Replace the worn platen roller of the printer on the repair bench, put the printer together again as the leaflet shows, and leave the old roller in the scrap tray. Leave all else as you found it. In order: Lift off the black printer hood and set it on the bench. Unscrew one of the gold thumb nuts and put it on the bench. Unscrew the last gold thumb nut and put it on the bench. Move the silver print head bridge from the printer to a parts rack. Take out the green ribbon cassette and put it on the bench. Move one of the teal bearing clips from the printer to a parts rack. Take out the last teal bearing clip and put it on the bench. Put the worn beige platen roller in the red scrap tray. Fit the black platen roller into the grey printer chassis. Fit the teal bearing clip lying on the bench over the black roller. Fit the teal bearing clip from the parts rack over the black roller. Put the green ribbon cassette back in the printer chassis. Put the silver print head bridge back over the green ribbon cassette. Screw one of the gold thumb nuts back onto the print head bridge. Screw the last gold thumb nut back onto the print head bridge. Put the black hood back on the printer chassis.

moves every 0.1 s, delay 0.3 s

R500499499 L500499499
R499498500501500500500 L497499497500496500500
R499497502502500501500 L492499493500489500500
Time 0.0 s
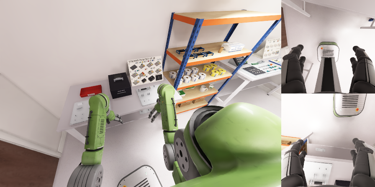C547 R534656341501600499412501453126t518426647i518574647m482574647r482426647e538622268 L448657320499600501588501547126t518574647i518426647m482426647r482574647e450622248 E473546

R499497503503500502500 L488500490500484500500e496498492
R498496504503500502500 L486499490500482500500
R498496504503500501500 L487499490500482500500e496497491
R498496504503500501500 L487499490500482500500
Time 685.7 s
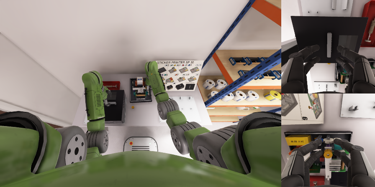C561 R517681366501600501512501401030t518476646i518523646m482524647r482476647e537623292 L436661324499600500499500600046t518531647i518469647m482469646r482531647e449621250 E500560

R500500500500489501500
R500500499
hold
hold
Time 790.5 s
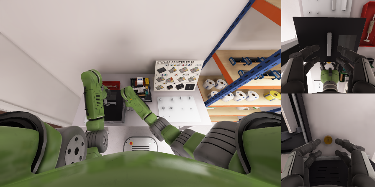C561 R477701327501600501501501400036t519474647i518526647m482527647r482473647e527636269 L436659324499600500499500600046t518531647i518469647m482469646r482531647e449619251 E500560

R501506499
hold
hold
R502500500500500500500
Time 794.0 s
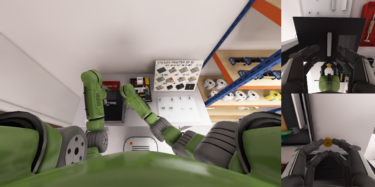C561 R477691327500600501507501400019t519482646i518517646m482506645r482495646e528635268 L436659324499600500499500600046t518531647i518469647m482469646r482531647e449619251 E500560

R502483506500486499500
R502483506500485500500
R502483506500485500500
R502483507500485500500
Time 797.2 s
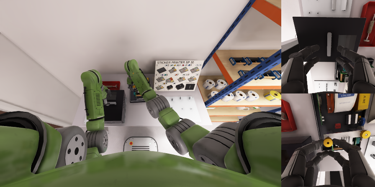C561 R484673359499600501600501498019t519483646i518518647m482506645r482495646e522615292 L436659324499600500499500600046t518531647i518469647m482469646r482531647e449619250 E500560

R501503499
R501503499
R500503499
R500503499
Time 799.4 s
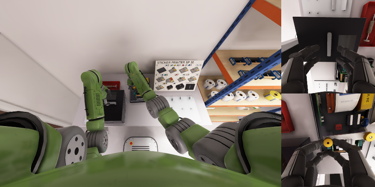C561 R484677360499600501600501499019t519483646i518518647m482506645r482495646e522616292 L436659324499600500499500600046t518531647i518469647m482469646r482531647e449619251 E500560

R501501499
hold
R501501499
R501499499
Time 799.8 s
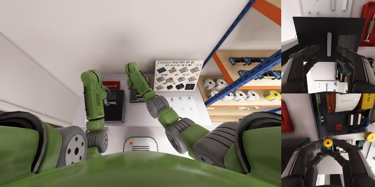C561 R484678360499600501600501499019t519483646i518518647m482506645r482495646e522616292 L436659324499600500499500600046t518531647i518469647m482469646r482531647e449619251 E500560

R502497499
hold
hold
hold
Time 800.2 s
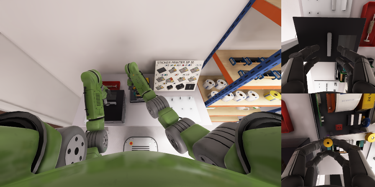C561 R484678360499600501600501499019t519483646i518518647m482506645r482495646e522616292 L436659324499600500499500600046t518531647i518469647m482469646r482531647e449619251 E500560

hold
R501497499
R500497499501506500500
R499497499501514500500
R498498499500519500500
R497499500500520500500
R497500500500520500500
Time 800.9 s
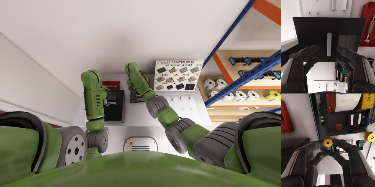C561 R484678360499600501600501496019t519482646i518518647m482506645r482495646e522616292 L436659324499600500499500600046t518531647i518469647m482469646r482531647e449619250 E500560

R498500500500520500500
R498499500500520500500
R499498500500520500500
R498499500500520500500
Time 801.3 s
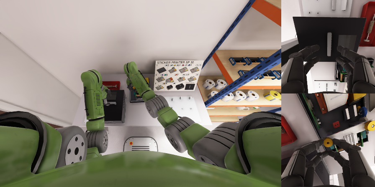C561 R482678360500600502595501469019t519483646i518518647m482506645r482495646e521616293 L436659324499600500499500600046t518531647i518469647m482469646r482531647e449619251 E500560

R498499501500520500500
R498499501501520500500
R499499501501520500500
R499499501500520501500
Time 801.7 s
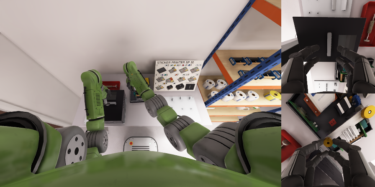C561 R481678361500600501582500443019t519483646i518518647m482506645r482495646e520616294 L436659324499600500499500600046t518531647i518469647m482469646r482531647e449619251 E500560

R499499501500520501500
R500500502500520500500
R500500502500519500500
R499500502500519500500
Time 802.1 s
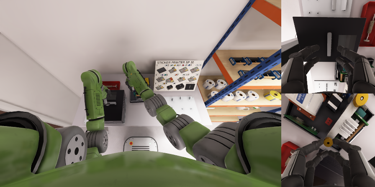C561 R480678362501600501562501422019t519483646i518518647m482506645r482495646e519616295 L436659324499600500499500600046t518531647i518469647m482469646r482531647e449619251 E500560

R499499502501520500500
R500499502501520500500
R501499502500520500500
R501499502500520500500
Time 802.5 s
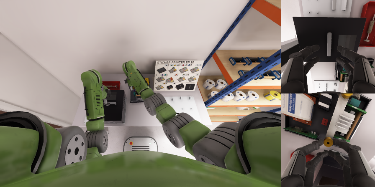C561 R480678363501600501538501408019t519483646i518518647m482506645r482495646e518615296 L436659324499600500499500600046t518531647i518469647m482469646r482531647e449619251 E500560

R501500502500520500500
R501499502500519500500
R501499503500519500500t500508497
R501499503501520500500
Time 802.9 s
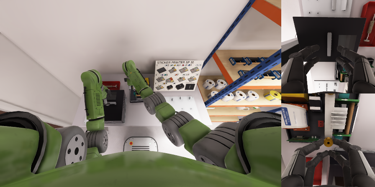C561 R479678364501600501510501400019t519483646i518519647m482506645r482495646e518615297 L436659324499600500499500600046t518531647i518469647m482469646r482531647e449619251 E500560

R501499503501520500500
R501499503501520501500
R501499503500520501500
R501499503500520500500
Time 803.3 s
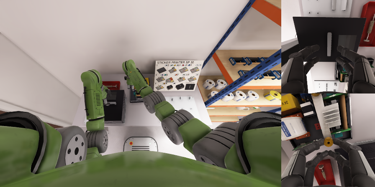C561 R479678365502600501481501402019t519484646i518519647m482506645r482495646e518614298 L436659324499600500499500600046t518531647i518469647m482469646r482531647e449619251 E500560

R501499503500519500500
R502499502501519500500
R502499502501520500500
R503499502500520500500
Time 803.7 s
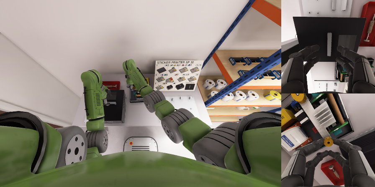C561 R480678367502600500454501411019t519484646i518519647m482506645r482495646e517613300 L436659324499600500499500600046t518531647i518469647m482469646r482531647e449619251 E500560

R503499503500520500500
R503498503501520500500
R503498502501520500500
R503498501501519501500
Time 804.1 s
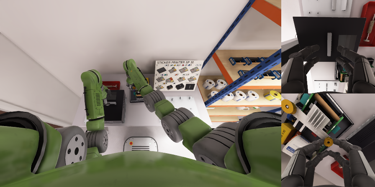C561 R481679368502600500431501428019t519484646i518519647m482506645r482495646e518613300 L436659324499600500499500600046t518531647i518469647m482469646r482531647e449619251 E500560

R503499502500519501500
R503499502500520500500t500507497i501485495
R503499501500520500500
R503499501501520500500
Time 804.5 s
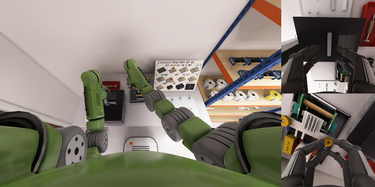C561 R482678369501600500413501450019t519484646i518519647m482506645r482495646e518614300 L436659324499600500499500600046t518531647i518469647m482469646r482531647e449619251 E500560

R504499501501520500500
R504499501500520500500i501487495
R504499501500520500500
R504499500500520500500
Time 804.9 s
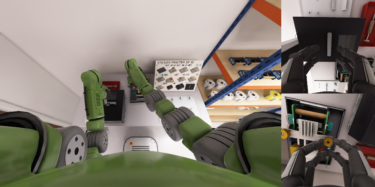C561 R483679369501600499403501477019t519483646i518518647m482506645r482495646e519614301 L436659324499600500499500600046t518531647i518469647m482469646r482531647e449619251 E500560

R504499500501520500500t499509497i501488496
R504499500501520500500i501488496
R504499499501520500500i501488496
R504499499500520500500i501488496
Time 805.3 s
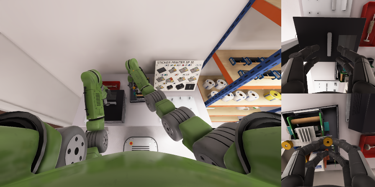C561 R484679369501600499400501505019t519482646i518518647m482506645r482495646e520615301 L436659324499600500499500600046t518531647i518469647m482469646r482531647e449619251 E500560

R504499499500520500500i501488496
R505499499500520500500i501488496
R504498499501519500500
R503499499501513500500
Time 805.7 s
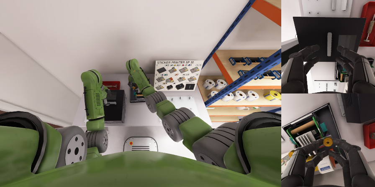C560 R485679369501600499406501533019t518482646i518518647m482506645r482495646e520616300 L436659324499600500499500600046t518531647i518469647m482469646r482531647e449619251 E500560

R503499499500506500500
R502499500
hold
Rt500508497i501489496m500491496r500509496
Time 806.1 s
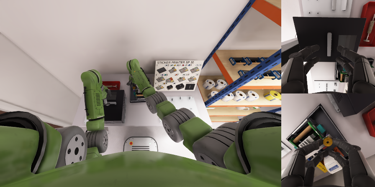C561 R486679368501600499417501556019t518482646i518517647m482506645r482495646e521617299 L436659324499600500499500600046t518531647i518469647m482469646r482531647e449619251 E500560

Rt500503499i500496499m500496499r500504499
Rt500499500i500501500m500501500r500499500
R501500500i500501500
R501501500t500499500i500502500m500502500r500498500
R500501500500493501500t500498500i500502500m500502500r500498500
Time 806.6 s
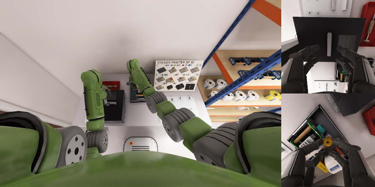C561 R486679368500600499418501557020t518481646i518518647m482507646r482494646e521617299 L436659324499600500499500600046t518531647i518469647m482469646r482531647e449619251 E500560

R499500500500485501500t500496500i500505500m500505500r500495500
R498499500500481500500t500492500i500506500m500514500r500487500
R498498500501480500500t500495500i500503500r500486501
R498498499501480500500t500499500m500510501
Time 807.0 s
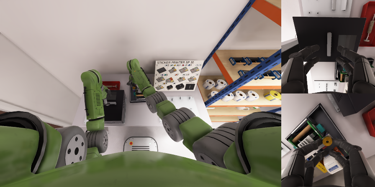C561 R486679369500600499414501552025t518479647i518520647m482509646r482492646e521617299 L436659324499600500499500600046t518531647i518469647m482469646r482531647e449619250 E500560

R498499499500480500500t500503500r500494500
R498499499500480500500
R498499500500480500500m500501500
R498499499500479500500
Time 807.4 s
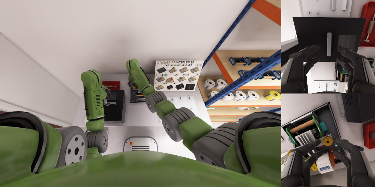C561 R485679369500600499403501526034t518474647i518524647m482522646r482478647e521616300 L436659324499600500499500600046t518531647i518469647m482469646r482531647e449619250 E500560

R497499499500480500500
R498500498500480500500
R498499498500480500500
R498499498500480500500
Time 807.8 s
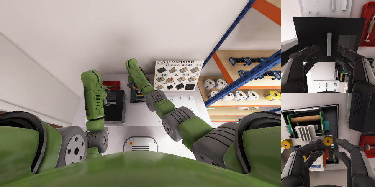C561 R484679369501600499400501496032t518476647i518524647m482523647r482476646e520614300 L436659324499600500499500600046t518531647i518469647m482469646r482531647e449619250 E500560

R498499498500480500500
R499499497500480500500
R499499497500480500500
R499499497501480500500
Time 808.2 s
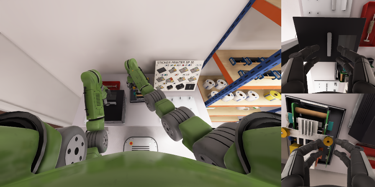C561 R482679369501600499405501468032t518476647i518524647m482523647r482476646e519613301 L436659324499600500499500600046t518531647i518469647m482469646r482531647e449619250 E500560

R498499497501480500500
R499499497500480500500
R499499497500480500500
R499499497500480500500
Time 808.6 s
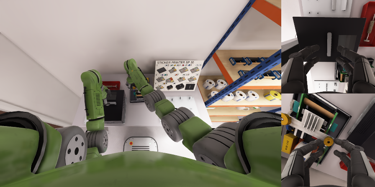C561 R481679368501600500418501442032t518476647i518524647m482523647r482476646e518613300 L436659324499600500499500600046t518531647i518469647m482469646r482531647e449619250 E500560

R498499495500480500500
R499499495500480500500
R499500495500480500500
R499499496500480501500
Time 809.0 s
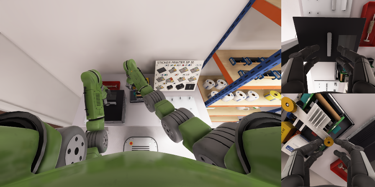C561 R480679368502600500438501421032t518476647i518524647m482523647r482476646e518613299 L436659324499600500499500600046t518531647i518469647m482469646r482531647e449619250 E500560

R500499497500480501500
R501499496500480500500
R501500495500480500500
R500499495500480500500
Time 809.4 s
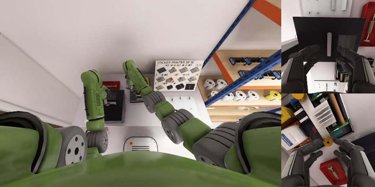C561 R479679366501600501463501407032t518476647i518524647m482523647r482476646e518614299 L436659324499600500499500600046t518531647i518469647m482469646r482531647e449619251 E500560

R500499496500480500500
R501499496500480500500
R501500496500480500500
R501499496500480500500
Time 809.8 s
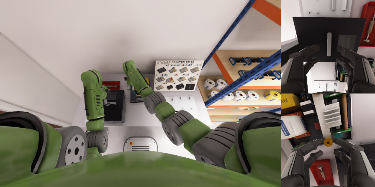C561 R479679365501600501491501400032t518476647i518524647m482523647r482476646e518615297 L436659324499600500499500600046t518531647i518469647m482469646r482531647e449619250 E500560

R502499496500480500500
R502499496500480500500
R502500496500480500500
R502499496500480500500
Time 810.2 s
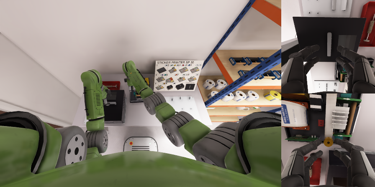C561 R479679363501600501520501402032t518476647i518524647m482523647r482476646e518615297 L436659324499600500499500600046t518531647i518469647m482469646r482531647e449619251 E500560

R503499496500480500500
R503499496500481500500
R503499496500481500500
R503499496500480500500
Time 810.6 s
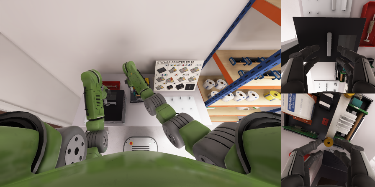C561 R480679362501600501547501412032t518476647i518524647m482523647r482476646e519615296 L436659324499600500499500600046t518531647i518469647m482469646r482531647e449619251 E500560

R504500496500480500500
R504500497500480500500
R504500497500480500500
R503499497500480500500
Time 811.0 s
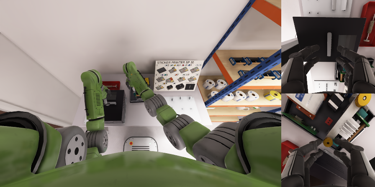C561 R481679361500600501570500429032t518476647i518524647m482523647r482476646e519616294 L436659324499600500499500600046t518531647i518469647m482469646r482531647e449619251 E500560

R503499498500480500500
R503499498500480500500
R504499498500480501500
R504499497500480501500
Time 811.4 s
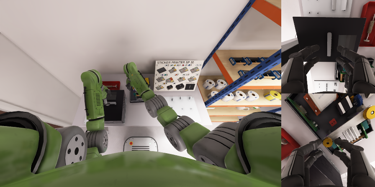C561 R482679360500600501588500452032t518476647i518524647m482523647r482476646e520616293 L436659324499600500499500600046t518531647i518469647m482469646r482531647e449619251 E500560

R504499498500480500500
R504499498501480500500
R504500499500481500500
R503499499500487500500
